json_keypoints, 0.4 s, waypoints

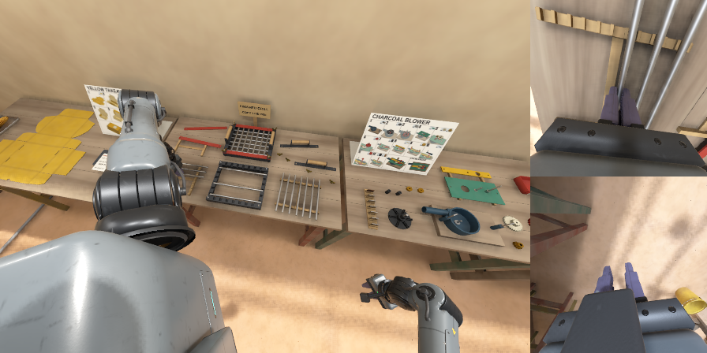R 554 -130 875, 0 -1 -100, 0 -100 1, 24. L -71 724 846, 0 0 -100, 52 85 0, 9. Base. Head 68 60. Camera 185 62 1709, 19 46 -87, 93 -37 0
{"right": {"points": [554.1, -128.9, 994.6, 554.4, -107.6, 874.4, 554.4, -151.5, 874.7]}, "left": {"points": [-70.3, 724.3, 965.6, -63.2, 736.7, 845.6, -78.2, 711.8, 845.6]}, "base": [0.0, 0.0, 0.000], "head": [1.187, 1.048]}

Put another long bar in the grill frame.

{"right": {"points": [554.1, -128.6, 994.6, 554.3, -107.3, 874.5, 554.4, -151.1, 874.7]}, "left": {"points": [-65.8, 721.3, 1005.4, -61.1, 730.1, 885.4, -71.6, 712.9, 885.5]}}
